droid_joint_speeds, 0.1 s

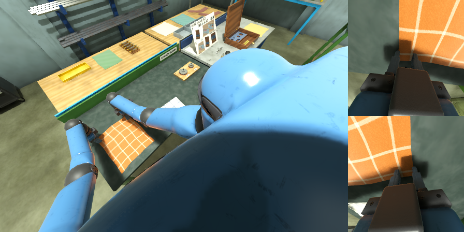R joints -8 42 42 0 -84 -82, 654 -130 18, 0 0 -100, 100 0 0, 34. L joints -10 41 43 0 -84 -80, 650 116 16, 0 0 -100, -100 0 0, 34. Torso joints 755. Base. Camera 75 -49 804, 34 -37 -87, -74 -67 0

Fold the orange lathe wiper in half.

[0.00, 0.01, -0.04, 0.00, 0.03, 0.00, 0.63, 0.00, 0.01, -0.04, 0.00, 0.03, 0.00, 0.64, 0.000, 0.000, 0.000, 0.00]
